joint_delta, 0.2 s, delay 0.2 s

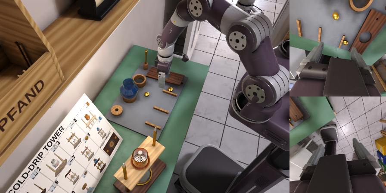R joints 11 8 24 123 0 25 -11, 336 -242 277, 0 0 -100, 0 -100 0, 94. L joints -9 44 27 83 -1 30 34, 462 128 140, -8 2 -100, 41 -91 -5, 90. Torso joints 907. Base. Camera 35 754 959, 41 -46 -79, -74 -67 1

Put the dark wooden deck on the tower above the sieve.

R500500500500502500498500 L413650446345546560493500 B500500500
